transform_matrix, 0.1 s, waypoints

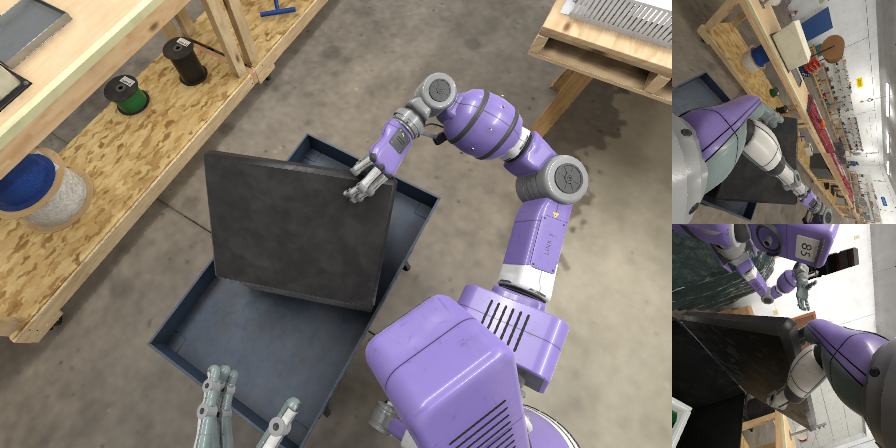R 469 -299 1163, 52 56 -64, -31 83 47, 70, tips 15 4 124, 25 89 126, 7 89 125, -10 40 66. L 384 75 1357, 28 -96 1, -87 -25 44, 96, tips 15 12 123, 21 -106 124, 4 -106 125, -13 -107 122. Camera 303 -18 1762, 24 -29 -93, -85 -52 -6
right matrix: -0.793 -0.309 0.525 0.469 0.045 0.829 0.557 -0.299 -0.607 0.466 -0.644 1.163; gripper: 0.070; thumb: 0.015 0.004 0.124; index: 0.025 0.089 0.126; middle: 0.007 0.089 0.125; ring: -0.010 0.040 0.066
left matrix: 0.417 -0.866 0.277 0.384 0.125 -0.247 -0.961 0.075 0.900 0.435 0.006 1.357; gripper: 0.096; thumb: 0.015 0.012 0.123; index: 0.021 -0.106 0.124; middle: 0.004 -0.106 0.125; ring: -0.013 -0.107 0.122

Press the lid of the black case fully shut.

right matrix: -0.820 -0.274 0.502 0.491 0.137 0.759 0.637 -0.348 -0.555 0.591 -0.585 1.099; index: 0.024 0.088 0.126; middle: 0.006 0.089 0.126; ring: -0.010 0.041 0.066
left matrix: 0.417 -0.866 0.275 0.385 0.123 -0.246 -0.961 0.075 0.900 0.435 0.004 1.357
